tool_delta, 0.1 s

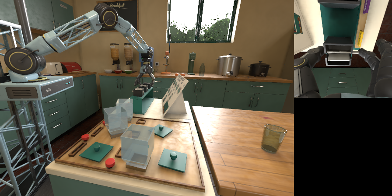R -9 230 1245, -3 100 2, -97 -3 24, 88, tips 0 -60 176, 30 95 176, 0 52 178, -30 95 176. Base. Camera 394, 0 28 96, 100 -1 0

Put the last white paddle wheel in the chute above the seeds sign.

R500500501500500500485t500509500i500500500m500487499r500500500
